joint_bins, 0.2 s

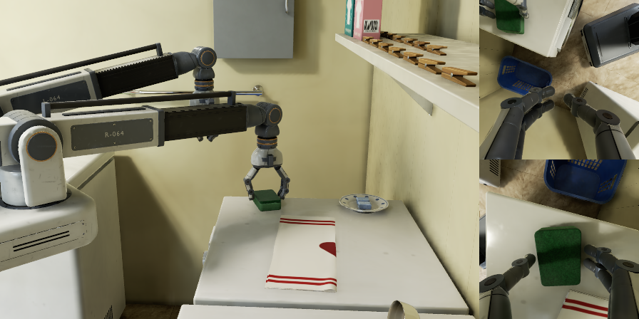R joints 3 87 240 0 -87 25, 710 -201 35, 0 0 -100, 88 -47 0, 74, tips 0 -45 146, 12 46 147, -12 46 147. L joints -14 101 208 0 -101 -10, 649 15 183, 0 0 -100, -91 42 0, 13, tips 0 15 145, 12 -14 146, -12 -14 146. Torso joints 653. Camera -296 -1256 575, 62 73 -28, 76 -65 -1

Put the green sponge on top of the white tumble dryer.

128 127 128 128 129 128 115 128 135 128 128 120 128 128 120 128 128 128 128 128 128 128 26 128 128 128 128 128 128 128 128 128 128
